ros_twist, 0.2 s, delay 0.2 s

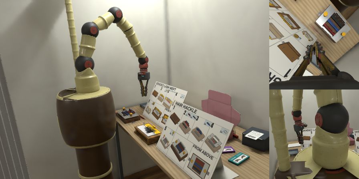R 468 189 177, -7 -12 -99, -85 53 0, 9. Base. Camera 93 -1473 662, 17 95 -25, 98 -20 -9

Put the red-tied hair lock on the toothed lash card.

twist: {linear: {x: -0.081, y: -0.272, z: -0.028}, angular: {x: -0.13, y: 0.14, z: -0.81}}
gripper: {position: 0.000}
cmd_vel: {linear: {x: 0.000, y: 0.000}, angular: {z: 0.00}}
